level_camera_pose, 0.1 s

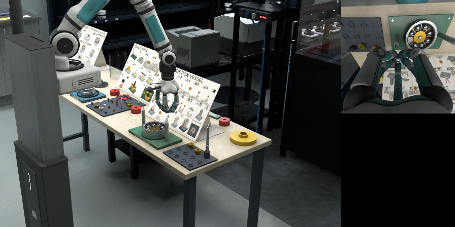R -7 827 1978, 1 100 1, 31 -1 95, 19, tips 0 -18 146, 16 -5 146, 10 14 146, -10 14 146, -17 -6 146. Base. Camera 1855, 0 40 92, 100 -1 0
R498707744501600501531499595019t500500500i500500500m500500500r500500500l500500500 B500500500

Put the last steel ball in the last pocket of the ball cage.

R493709752500600501529499596004t500512494i484505491m490486491r511485490l516505491
